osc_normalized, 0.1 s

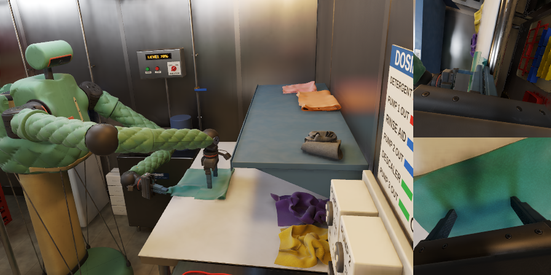R 860 6 914, -1 0 -100, 6 -100 0, 110. L 677 -129 912, 98 -20 -8, -8 2 -100, 2. Base. Camera 1308 -1341 1646, -30 89 -34, 95 30 -8

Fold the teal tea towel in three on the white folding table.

[0.015, -0.001, 0.000, 0.000, 0.000, 0.000, -0.99, 0.014, -0.002, -0.002, -0.003, 0.008, 0.000, 1.00, 0.000, 0.000, 0.000]
